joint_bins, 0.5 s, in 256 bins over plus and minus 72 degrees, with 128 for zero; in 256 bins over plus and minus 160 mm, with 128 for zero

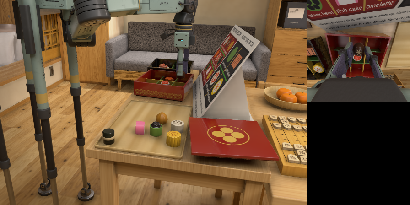R joints 64 108 -81 117 110 -90 57, 643 -18 858, 0 0 -100, -5 -100 0, 33. Torso joints 556. Base. Camera 751 -1067 1133, -18 91 -37, 98 21 2

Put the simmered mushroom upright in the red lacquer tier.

127 124 121 131 121 133 134 64 128 128 128 128
